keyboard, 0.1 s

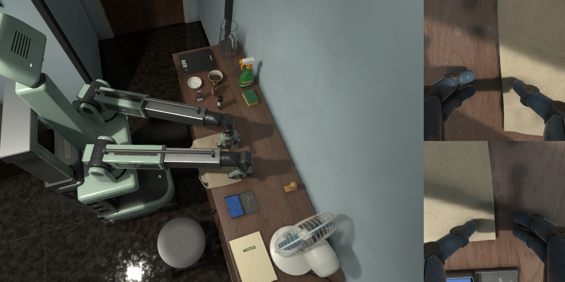R 138 1316 460, 1 100 5, 96 -2 28, 48, tips 0 -33 145, 12 33 146, -12 33 146. L 88 1305 623, 9 100 -2, -96 8 -27, 50, tips 0 33 145, 12 -33 146, -12 -33 146. Camera 2134, 0 89 45, 100 0 0

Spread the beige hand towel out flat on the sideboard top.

L> a6 f2 w8 j2
